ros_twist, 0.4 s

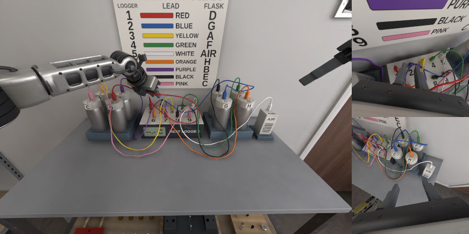R 470 -379 1097, 48 31 -82, 55 -83 0, 60. L 685 62 971, 60 -35 -72, -50 -87 0, 21. Base. Head -3 31. Camera 130 -4 1192, 85 -4 -52, -4 -100 0

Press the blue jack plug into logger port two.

right_twist: {linear: {x: 0.000, y: 0.000, z: 0.000}, angular: {x: 0.00, y: 0.00, z: 0.00}}
right_gripper: {position: 0.060}
left_twist: {linear: {x: 0.000, y: -0.003, z: -0.089}, angular: {x: 0.00, y: 0.00, z: 0.00}}
left_gripper: {position: 0.021}
cmd_vel: {linear: {x: 0.000, y: 0.000}, angular: {z: 0.000}}
head: {pan: 0.00, tilt: 0.00}
